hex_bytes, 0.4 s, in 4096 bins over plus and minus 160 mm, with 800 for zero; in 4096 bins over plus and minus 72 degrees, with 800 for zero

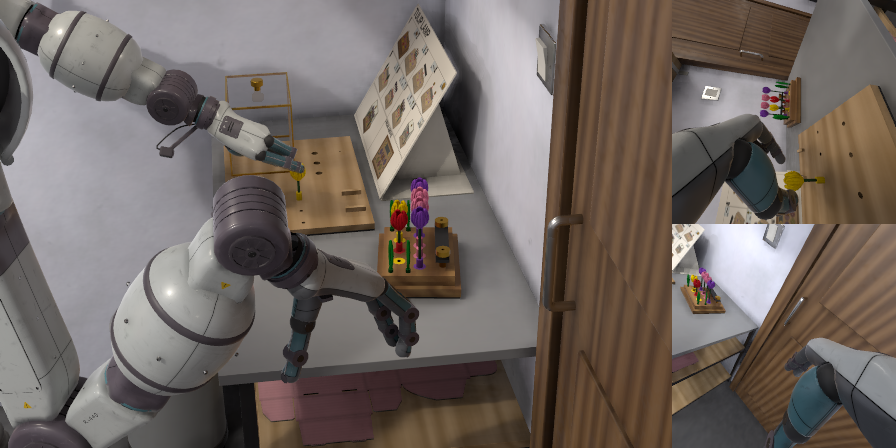R -15 810 1117, 0 100 0, 91 0 42, 119, tips 21 -13 152, 30 130 154, 6 130 155. L -131 963 1957, 62 66 43, -66 14 73, 29, tips 21 -24 153, 22 -92 155, 8 -55 93. Base. Camera 1068, -2 49 87, 100 3 0

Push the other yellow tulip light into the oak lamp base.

80080080080080080000080080080080080080080080080080A7FC8A98047FB7FED1F7FE7C9800801836801800800800800800800
